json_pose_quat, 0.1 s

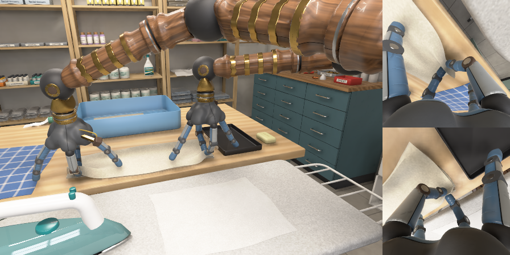R 698 318 31, -4 0 -100, -99 -9 4, 1, tips 0 -11 175, 124 0 174, -1 10 174, -127 0 173. L 715 741 26, 19 0 -98, -98 0 -19, 2, tips 0 11 176, 123 0 174, 0 -11 174, -116 0 177. Camera -67 622 424, 89 -29 -35, -32 -95 -2
{"right": {"position": [0.698, 0.318, 0.031], "rotation": [0.015, 0.740, -0.673, -0.016], "gripper": 0.001, "thumb": [0.000, -0.011, 0.175], "index": [0.124, 0.000, 0.174], "middle": [-0.001, 0.010, 0.174], "ring": [-0.127, 0.000, 0.173]}, "left": {"position": [0.715, 0.741, 0.026], "rotation": [0.066, -0.702, 0.706, -0.067], "gripper": 0.002, "thumb": [0.000, 0.011, 0.176], "index": [0.123, 0.000, 0.174], "middle": [0.000, -0.011, 0.174], "ring": [-0.116, 0.000, 0.177]}}

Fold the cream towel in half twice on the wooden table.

{"right": {"position": [0.710, 0.315, 0.058], "rotation": [0.011, 0.727, -0.686, -0.010], "gripper": 0.000, "thumb": [0.000, 0.002, 0.166], "index": [0.129, 0.000, 0.171], "middle": [0.000, -0.010, 0.160], "ring": [-0.130, 0.000, 0.171]}, "left": {"position": [0.720, 0.742, 0.055], "rotation": [0.043, -0.704, 0.707, -0.042], "gripper": 0.000, "thumb": [0.000, -0.004, 0.165], "index": [0.119, 0.000, 0.176], "middle": [0.000, 0.010, 0.160]}}
